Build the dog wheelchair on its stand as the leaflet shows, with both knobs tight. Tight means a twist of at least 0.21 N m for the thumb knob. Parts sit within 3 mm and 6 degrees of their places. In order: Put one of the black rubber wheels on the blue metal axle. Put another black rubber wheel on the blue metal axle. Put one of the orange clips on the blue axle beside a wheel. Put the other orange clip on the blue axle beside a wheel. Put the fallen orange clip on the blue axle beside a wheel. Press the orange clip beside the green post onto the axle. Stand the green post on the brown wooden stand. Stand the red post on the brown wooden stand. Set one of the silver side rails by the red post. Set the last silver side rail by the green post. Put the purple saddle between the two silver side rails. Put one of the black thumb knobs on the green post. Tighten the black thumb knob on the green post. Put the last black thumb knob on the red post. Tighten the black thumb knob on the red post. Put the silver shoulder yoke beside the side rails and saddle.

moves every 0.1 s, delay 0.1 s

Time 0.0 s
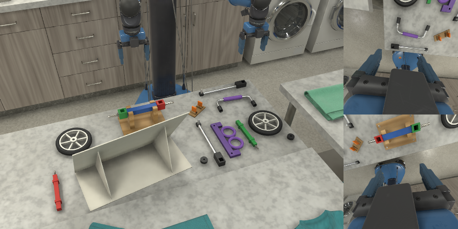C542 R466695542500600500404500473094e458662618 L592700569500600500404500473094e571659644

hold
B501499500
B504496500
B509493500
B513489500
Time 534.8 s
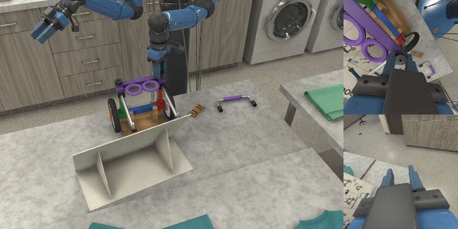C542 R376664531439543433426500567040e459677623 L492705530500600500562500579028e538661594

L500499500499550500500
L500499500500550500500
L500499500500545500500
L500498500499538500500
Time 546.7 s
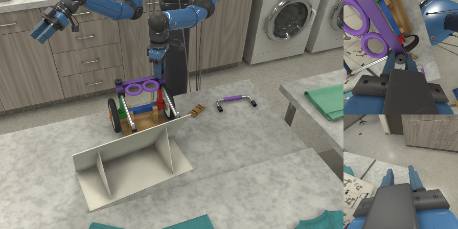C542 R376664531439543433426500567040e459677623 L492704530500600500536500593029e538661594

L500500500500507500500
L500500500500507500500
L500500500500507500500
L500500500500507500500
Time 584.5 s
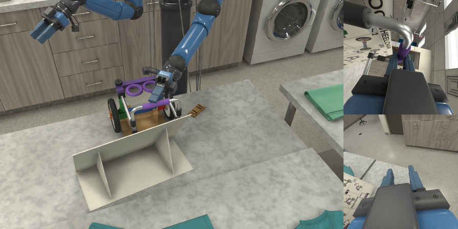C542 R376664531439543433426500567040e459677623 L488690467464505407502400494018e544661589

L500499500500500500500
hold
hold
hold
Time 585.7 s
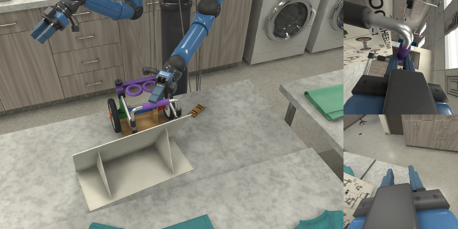C542 R376664531439543433426500567040e459677623 L488690467465505407502400494018e544661589

L500501500
L500502500
L501502500
L500502500
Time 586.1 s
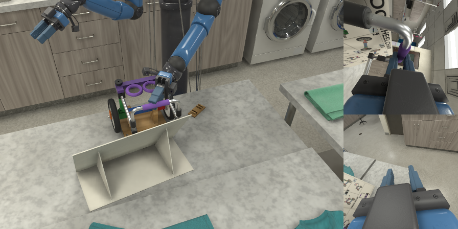C542 R376664531439543433426500567040e459677623 L488690467465505407502400494018e544660588

L500502500
L500502501
L500503501
hold
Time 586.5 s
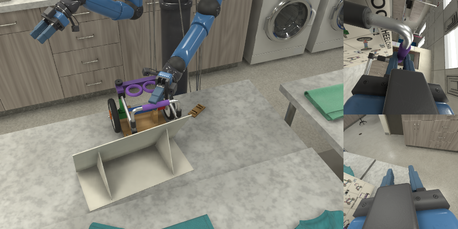C542 R376664531439543433426500567040e459677623 L488690467465505407502400494018e543660588

L500500500500500500500
L500500500501500500500
hold
hold
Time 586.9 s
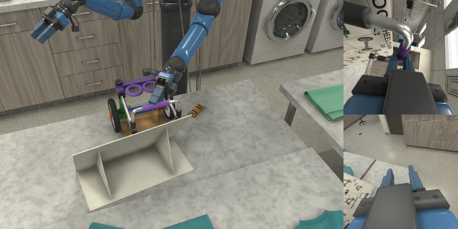C542 R376664531439543433426500567040e459677623 L488691467465505407502400494018e543660588

hold
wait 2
L500499500500500501500
L501500500501500501500
hold
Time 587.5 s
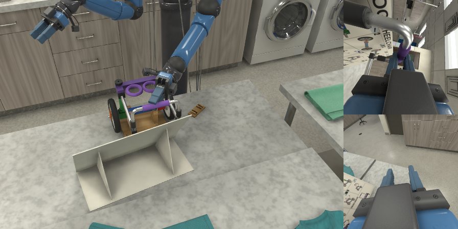C542 R376664531439543433426500567040e459677623 L488691467465505407502400493018e543660588

L500501500
L500501500
L500501500501500500500
hold
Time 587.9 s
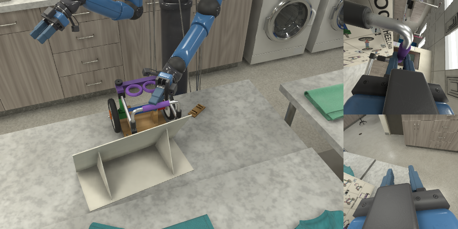C542 R376664531439543433426500567040e459677623 L488691467465506407503400492018e543660588

hold
L500501500
hold
hold
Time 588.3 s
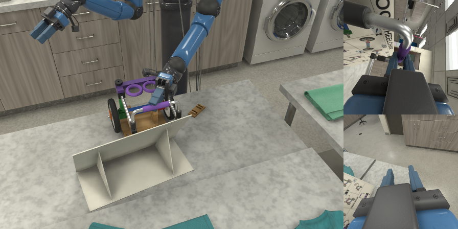C542 R376664531439543433426500567040e459677623 L488692466465507407503400492018e543660588

L501500500
L501501500
hold
L500501501
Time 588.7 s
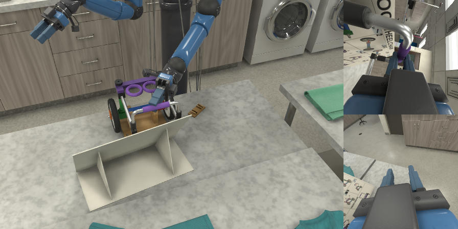C542 R376664531439543433426500567040e459677623 L488692466465507407503400492018e543660588

hold
hold
L501501500
hold
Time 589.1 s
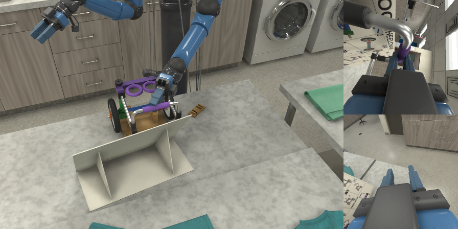C542 R376664531439543433426500567040e459677623 L488693467465507407503400492018e543660588

L500501500
hold
hold
L500500500
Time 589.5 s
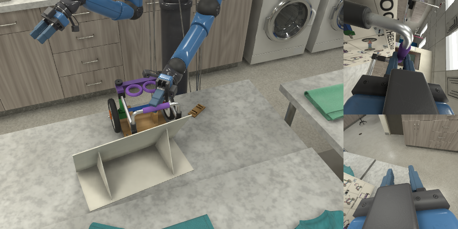C542 R376664531439543433426500567040e459677623 L488693466465507407503400492018e543659587

L500501501
hold
L500500500
L500501500
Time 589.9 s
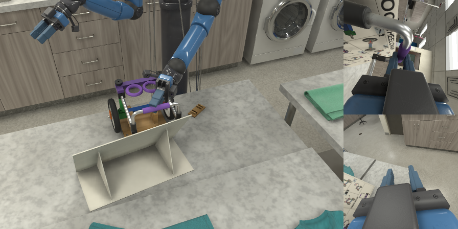C542 R376664531439543433426500567040e459677623 L488694467465507407503400492018e543659587

hold
L500501500
L500501500
hold
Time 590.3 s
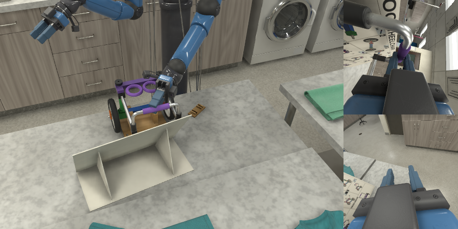C542 R376664531439543433426500567040e459677623 L488694466465507407503400492018e543659587

L500500501
hold
hold
L500500500
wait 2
L500500500
L500501500
hold
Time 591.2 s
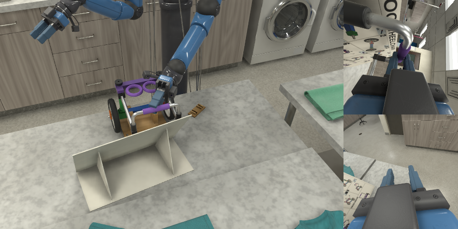C542 R376664531439543433426500567040e459677623 L488695467465507407503400492018e543659586

L500501499
hold
L500502500
hold
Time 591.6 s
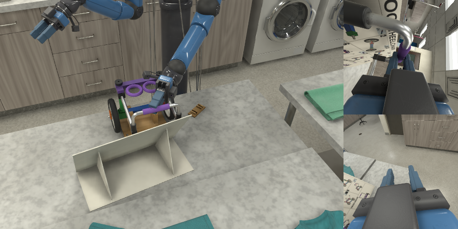C542 R377664531439542433426500567040e459677623 L488695466465506407503400492018e542658586

hold
L501503499
hold
hold
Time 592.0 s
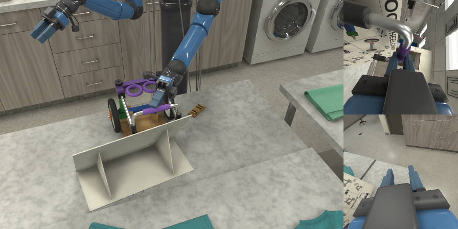C542 R376664532439542433426500567040e459677623 L488695466465506407503400492018e542658586

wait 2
L501503500
hold
L501504499
hold
L500500500
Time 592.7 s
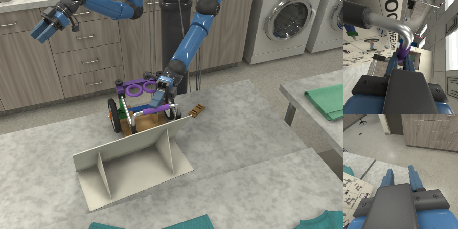C542 R376664532439542433426500567040e459677623 L488695466465506407503400492018e542658585

hold
L500501500
hold
hold
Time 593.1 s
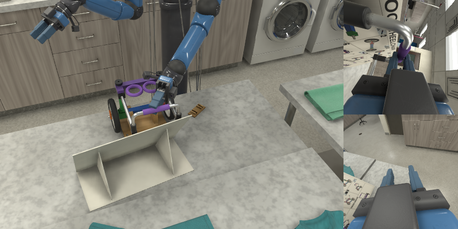C542 R377664531439543433426500567040e459677623 L488695466465507407503400492018e542658586

hold
hold
L501502501
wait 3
L500503500
hold
